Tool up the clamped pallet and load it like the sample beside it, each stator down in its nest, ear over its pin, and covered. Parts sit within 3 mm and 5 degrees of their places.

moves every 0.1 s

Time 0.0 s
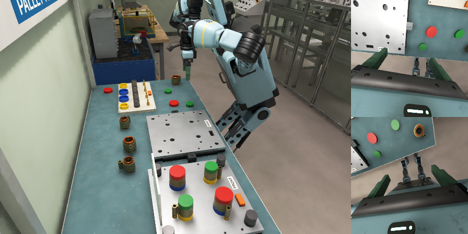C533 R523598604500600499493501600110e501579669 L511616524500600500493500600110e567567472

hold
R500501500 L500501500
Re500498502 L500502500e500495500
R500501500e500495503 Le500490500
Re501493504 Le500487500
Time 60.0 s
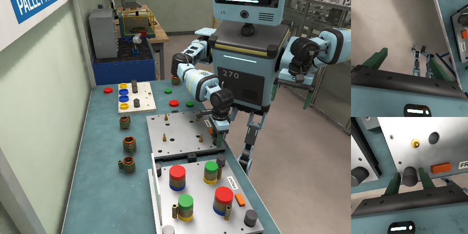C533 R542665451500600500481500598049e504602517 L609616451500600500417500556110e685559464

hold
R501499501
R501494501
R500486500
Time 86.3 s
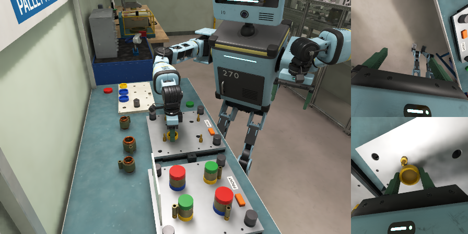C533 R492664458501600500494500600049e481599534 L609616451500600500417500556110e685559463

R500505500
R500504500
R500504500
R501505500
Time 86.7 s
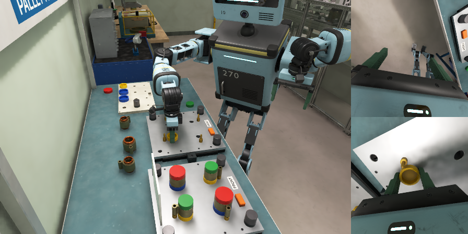C533 R492666458500600500494500600049e481600534 L609616451500600500417500556110e685559463

R501504500
R501501500500500500500
hold
hold
R501500500500500500515
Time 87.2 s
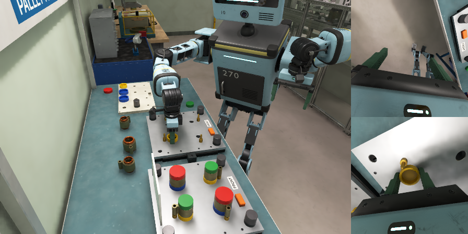C533 R492667458500600500494500600049e481601533 L609616451500600500417500556110e685559463

hold
hold
hold
R499497501
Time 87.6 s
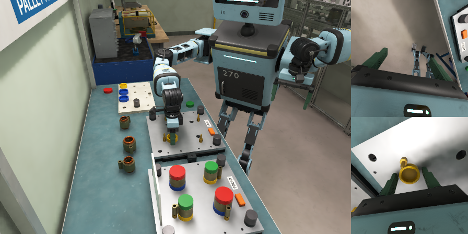C533 R493667458500600500494500600064e481601533 L609616451500600500417500556110e685559463

R499490500
R499481500
R499471502500501500500
R493469513500502500500
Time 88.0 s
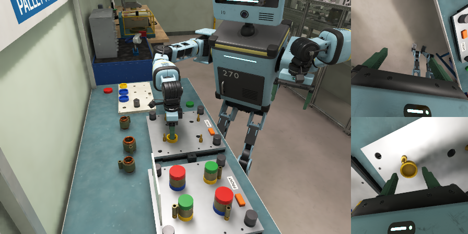C533 R492657459500600500495500600064e480597534 L609616451500600500417500556110e685559463

R481479533500503500500
R471491550500504500500
R467498557500505499500
R468500558501504499500e470496556
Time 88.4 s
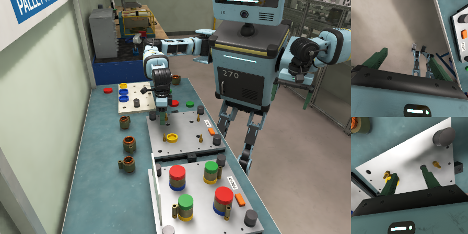C533 R480653480500600499501501600064e467593553 L609616452500600500417500556110e685559463

R469500557501504500500e476496556
R468500557501504500500e480499559
R468501557501504499500e485503557
R467500557500504499500e489505560
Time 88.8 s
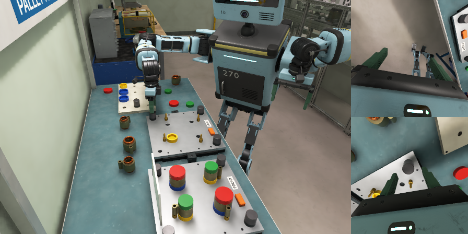C533 R467653502500600500506500600064e458592578 L609616451500600500417500556110e685559463

R468501556500504500500e494506559
R469500556501504500500e499505556
R468499556501504500500e503506554
R468501556501504500500e507508554
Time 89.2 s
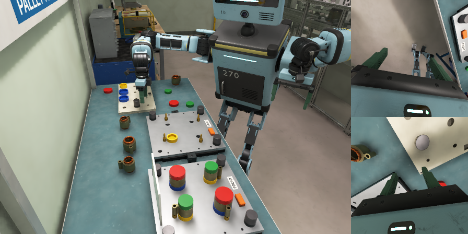C533 R452653530500600500513500599064e457595604 L609616451500600500417500556110e685559463

R468501556501504500500
R468500556500504500500
R468501556500504500500
R468499556500504500500
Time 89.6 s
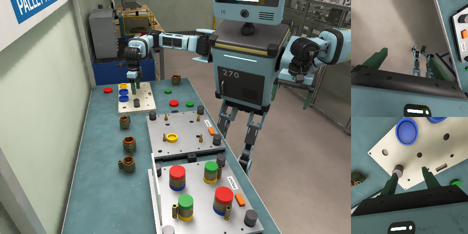C533 R438653555500600499519501598064e462599625 L609616451500600500417500556110e685559463

R468500556501504500500
R468501555501504500500
R467502556501504500500e517509526
R468503555500504501500e515509522
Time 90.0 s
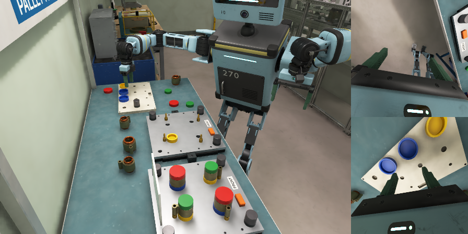C533 R424654579501600500525500597064e470602639 L609616451500600500417500556110e685559463

R469507554500504501500e514508518
R471509550501504501500e509504512
R476514541501504500500e506504507 Le500500499
R483515529500503500500
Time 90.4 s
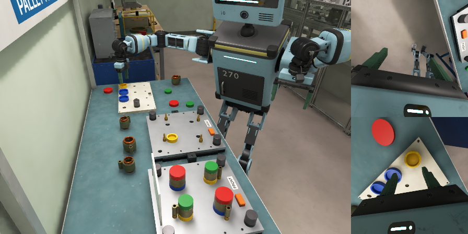C533 R413658598500600500530500595064e474605645 L609616451500600500417500556110e685560463

R490514517500503500500
R495512508
R498506502
hold
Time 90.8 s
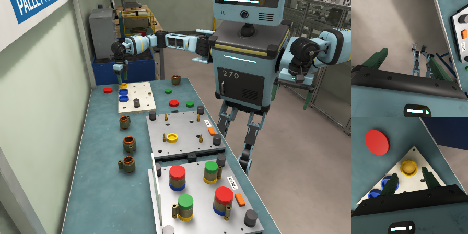C533 R410662603501600500532500595064e474605645 L609616451500600500417500556110e685560463

hold
R498507500
R496514501
R497519500
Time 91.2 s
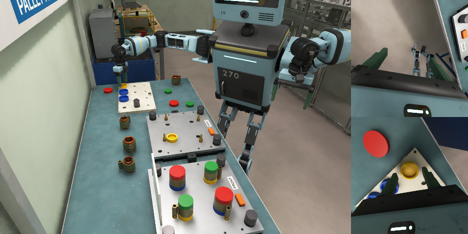C533 R409665603500600500532500595064e474605645 L609616451500600500417500556110e685560463

R499520500
R500512500
hold
R500500500
hold
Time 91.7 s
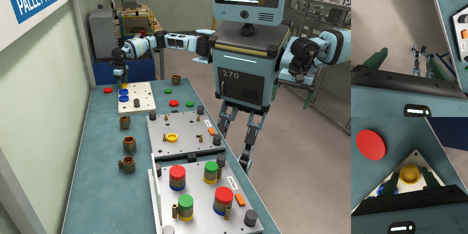C533 R409671603500600500532500595064e473605644 L609616451500600500417500556110e685560463

R500500500500500501460
R500500500500500501460
R500500500500500500460
R500500500500501500460
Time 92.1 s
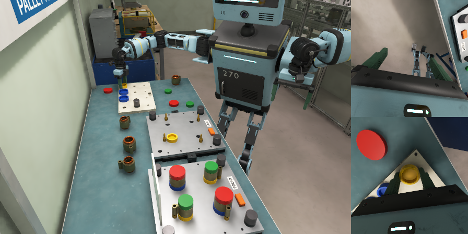C533 R409671603500600500533500595049e474605644 L609616451500600500417500556110e685560463

R500499500500500500490
R500493500500500500490
R501485499500500500490
R505478495
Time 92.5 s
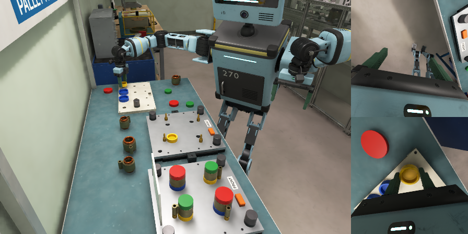C533 R409668603500600500533500594049e474605645 L609616451500600500417500556110e685560463

R512475488
R526482474e504502503
R539491461e502502501
R544497456e500502498
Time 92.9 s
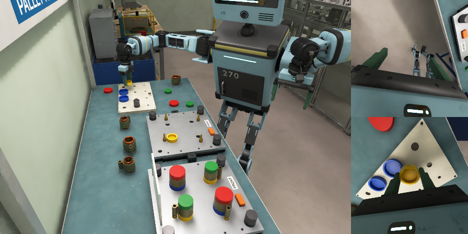C533 R422660590499600500533500595049e475605646 L609616451500600500417500556110e685560463

R545500455
R546501455
R546501455
R545500455
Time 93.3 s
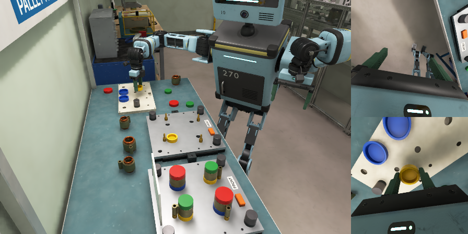C533 R439660573499600500533500594049e472604643 L609616451500600500417500556110e685560463

R545500455
R545500455
R545501455500500499500
R544500456e480491458
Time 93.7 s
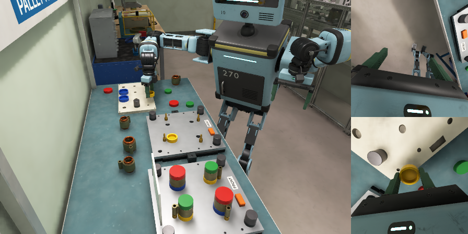C533 R461660550499600501533500594049e464601629 L609616451500600500417500556110e685560463

R545500455e481487453
R544499456
R544500456
R544500456
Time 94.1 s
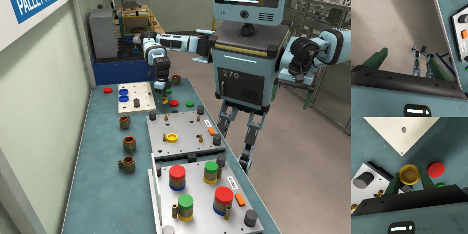C533 R481660531499600501533500595049e457596606 L609616451500600500417500556110e685560463

R544500455
R544500455e502491436
R544500456
R544501456
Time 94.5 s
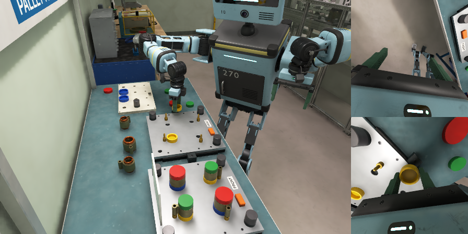C533 R500660511500600501533500594049e458593578 L609616451500600500417500556110e685559463

R542502458
R535501463e518498451
R528503471e516498463
R519504481
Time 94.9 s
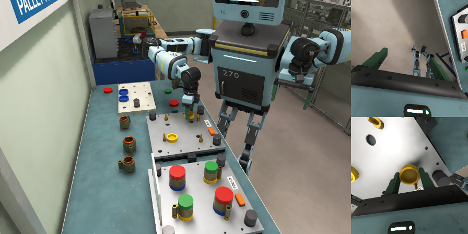C533 R515661496500600501533499595049e465593556 L609616451500600500417500556110e685559463

R512504488
R505502494
hold
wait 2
R499501500
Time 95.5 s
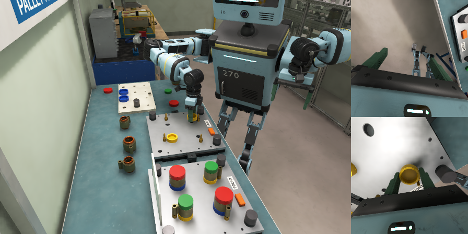C533 R517662494500600500533500595049e467594552 L609616451500600500417500556110e685559463

R499503500
R498504500
R499504500
R500504500
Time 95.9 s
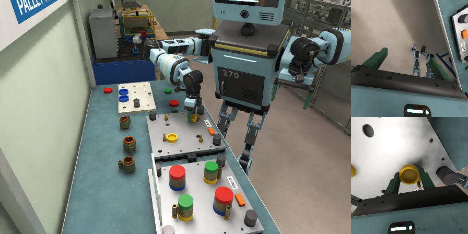C533 R516664494500600500533500595049e467595552 L609616451500600500417500556110e685559463

R500504500
R500504500
R500504500
R500504500
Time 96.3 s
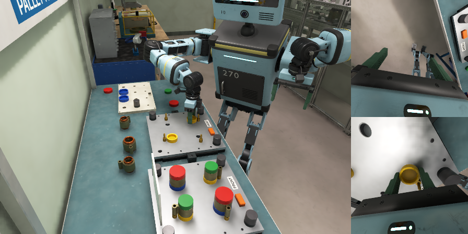C533 R516665494500600500533500595049e467596551 L609616451500600500417500556110e685559463

R500504500
R500503500
hold
hold
R500501500500500500525
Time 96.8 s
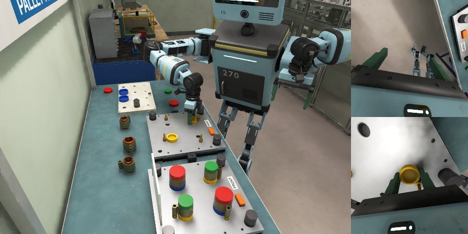C533 R516667494500600500533500595049e467596551 L609616451500600500417500556110e685559463

hold
hold
hold
hold
hold
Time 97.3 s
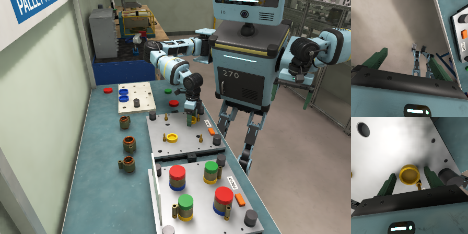C533 R516667494500600500533500595074e467596551 L609616451500600500417500556110e685559463

R500496500
R500490500
R495482503
R487476508500501500500
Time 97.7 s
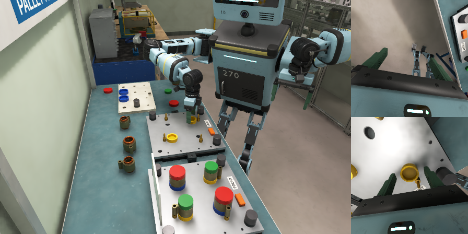C533 R515661495500600500533500594074e467594553 L609616451500600500417500556110e685559463

R475476516
R462480525500501500500e483489542
R453486531500502500500
R450490532500502500500
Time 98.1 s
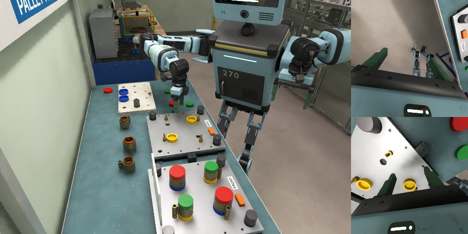C533 R497653506500600499535501594074e460590570 L609616451500600500417500556110e685559463

R450494533501502500500
R451497532
R450499532501502500500e496504550
R449500532500502500500e500503546
